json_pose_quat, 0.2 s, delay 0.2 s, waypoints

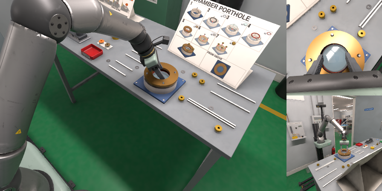R 693 3 73, 35 -35 -87, -71 -71 0, 58. Base. Camera 174 -328 621, 50 41 -76, 66 -75 2
{"arm": {"position": [0.693, 0.003, 0.073], "rotation": [0.099, 0.892, -0.371, 0.239], "gripper": 0.058}, "base": [0.000, 0.000, 0.000]}

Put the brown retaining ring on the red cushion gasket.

{"arm": {"position": [0.692, 0.002, 0.066], "rotation": [0.096, 0.893, -0.367, 0.241], "gripper": 0.072}, "base": [0.000, 0.001, 0.000]}
